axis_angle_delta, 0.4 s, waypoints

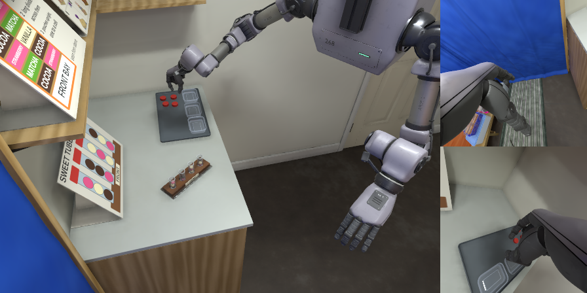R 349 -599 253, 0 -1 -100, 6 -100 1, 14, tips 15 26 124, 22 67 125, 5 44 74, -11 40 66, -27 38 59. L 457 312 314, 0 0 -100, -100 0 0, 96, tips 15 12 123, 26 -105 124, 5 -106 125, -16 -106 122, -40 -102 103. Base. Camera 1023 394 1040, -50 -52 -70, -72 69 0

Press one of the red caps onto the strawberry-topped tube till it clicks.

right position: -0.3 -1.0 0.6; rotation: 0.56 -0.13 0.82 0.2; thumb: 0.0 0.0 0.0; index: -0.1 -0.1 0.0; middle: 0.0 0.0 -0.1; ring: 0.0 0.0 0.0; little: 0.0 0.0 0.0
left position: 0.0 0.1 0.0; rotation: 0.98 -0.13 0.15 0.2
base: 0.0 0.0 0.0
